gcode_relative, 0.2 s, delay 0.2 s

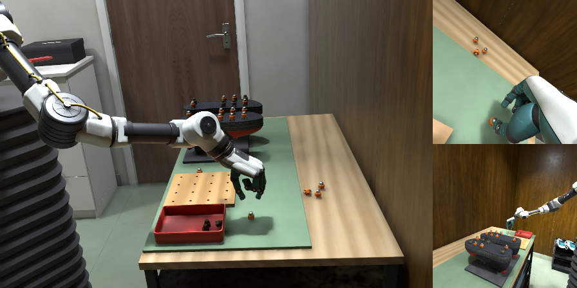R 363 -676 877, 0 0 -100, 64 -77 0, 13, tips 15 27 124, 16 67 125, 7 43 74, -10 40 66, -21 39 59. Base. Camera -376 -1344 1439, 64 67 -38, 69 -71 -9

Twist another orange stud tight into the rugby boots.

G91 G1 X-0.1 Y-0.5 Z-0.3 A0.0 B0.0 C0.0 S13.5
